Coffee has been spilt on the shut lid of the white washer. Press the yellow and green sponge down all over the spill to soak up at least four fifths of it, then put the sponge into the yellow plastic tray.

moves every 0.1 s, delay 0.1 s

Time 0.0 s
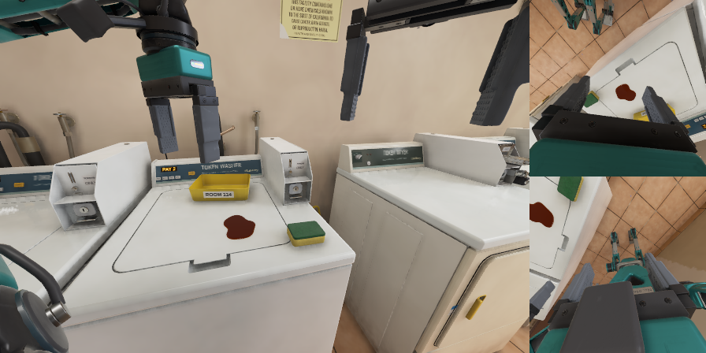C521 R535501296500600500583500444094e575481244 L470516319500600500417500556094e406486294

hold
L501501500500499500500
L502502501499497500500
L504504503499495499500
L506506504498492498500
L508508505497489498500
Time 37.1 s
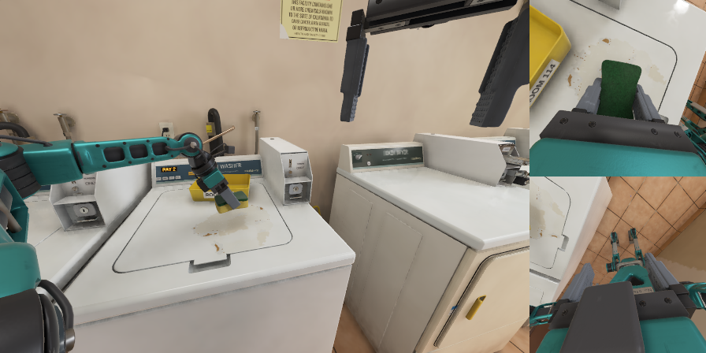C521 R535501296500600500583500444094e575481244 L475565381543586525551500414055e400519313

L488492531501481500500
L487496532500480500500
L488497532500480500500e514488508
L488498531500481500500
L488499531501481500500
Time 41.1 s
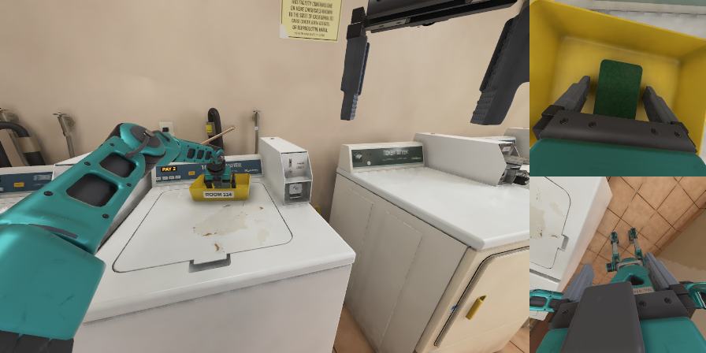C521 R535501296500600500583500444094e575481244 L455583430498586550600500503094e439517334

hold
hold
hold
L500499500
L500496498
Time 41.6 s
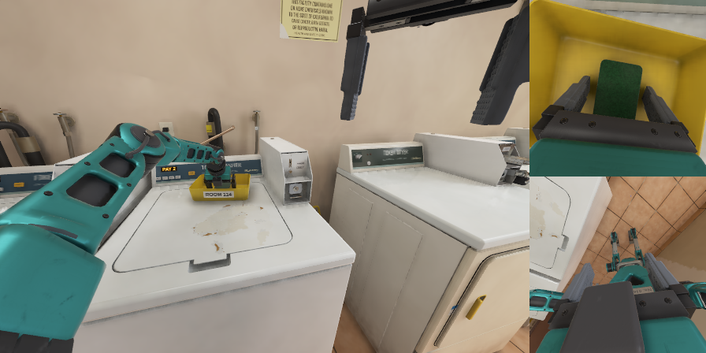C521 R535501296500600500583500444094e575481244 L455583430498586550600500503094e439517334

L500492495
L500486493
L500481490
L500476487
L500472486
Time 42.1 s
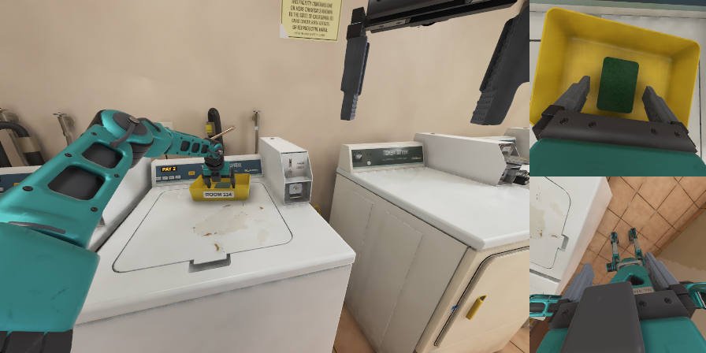C521 R535501296500600500583500444094e575481244 L455574426498586551600500503094e434509330

L500471484
L501471483
L502470484
L502471485
L502475487
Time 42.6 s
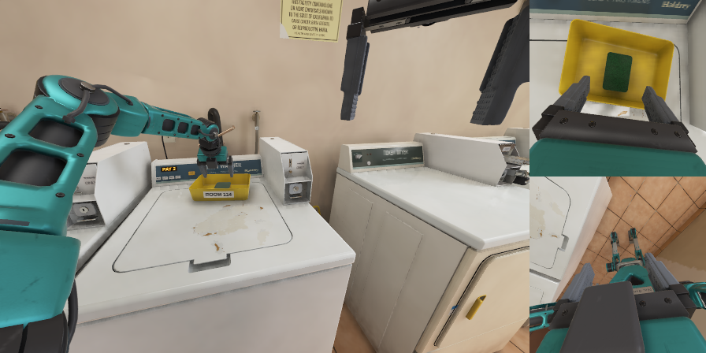C521 R535501296500600500583500444094e575481244 L456558417498586551600500503094e427498323

L501479489
L500485492
L500491495
L500496498
L500499499
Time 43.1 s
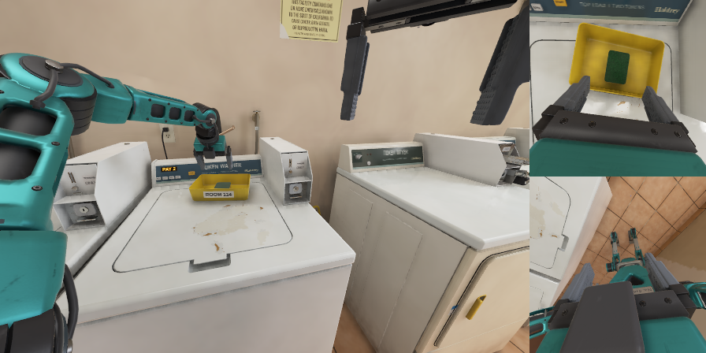C521 R535501296500600500583500444094e575481244 L456551413498586550600500503094e425495319

hold
hold
hold
hold
hold
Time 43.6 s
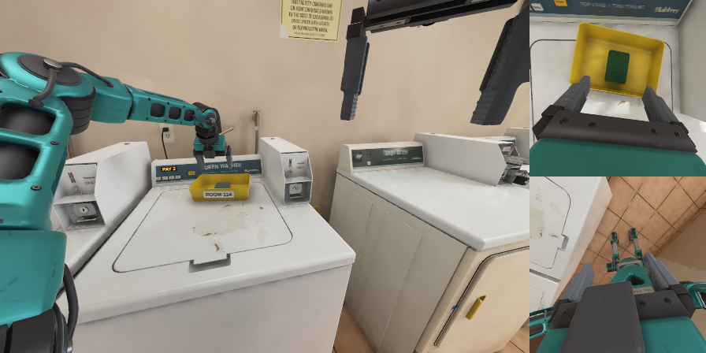C521 R535501296500600500583500444094e575481244 L456551413498586550600500503094e425495319

hold
hold
hold
hold
hold
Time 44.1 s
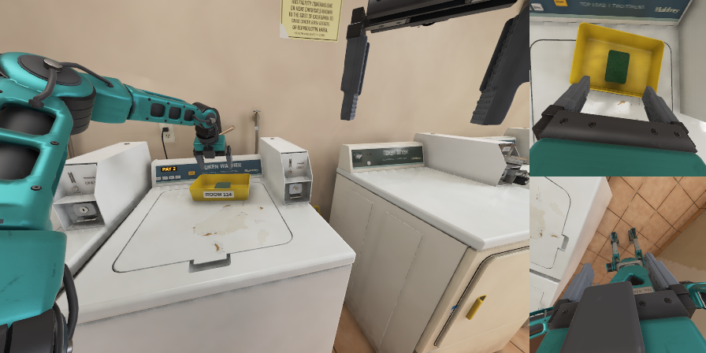C521 R535501296500600500583500444094e575481244 L456551413498586550600500503094e425495319

hold
hold
hold
hold
hold
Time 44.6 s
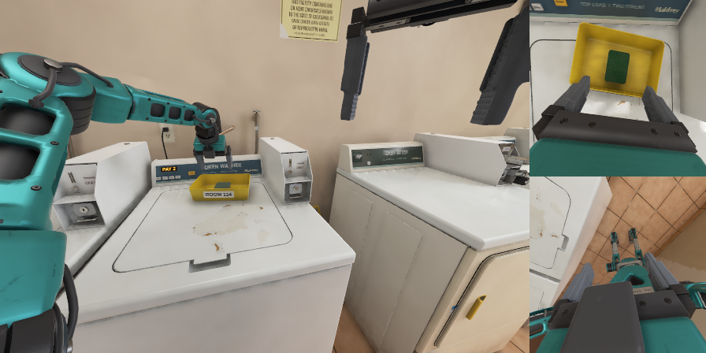C521 R535501296500600500583500444094e575481244 L456551413498586550600500503094e425495319

done
